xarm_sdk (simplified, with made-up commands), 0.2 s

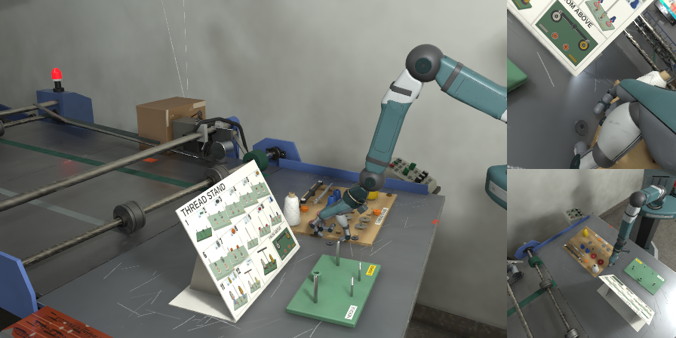R 513 -273 14, 0 0 -100, 84 -54 0, 32, tips 16 13 112, 16 76 108, 6 43 75. Base. Camera 1010 1162 757, -17 -93 -32, -98 18 -2
arm.set_servo_cartesian([513.5, -272.6, 13.6, 180.0, 0.1, 57.5])
arm.set_gripper_position(282)
arm.move_thumb(15.6, 13.0, 112.5)
arm.move_index(16.0, 76.5, 108.3)
arm.move_middle(6.0, 43.1, 74.7)
base.move(0.0, 0.0, 0.0)

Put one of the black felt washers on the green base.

arm.set_servo_cartesian([514.4, -273.0, 9.5, 180.0, 0.2, 57.5])
arm.set_gripper_position(178)
arm.move_thumb(16.6, 24.0, 106.5)
arm.move_index(16.0, 71.5, 107.3)
arm.move_middle(6.0, 43.4, 74.7)
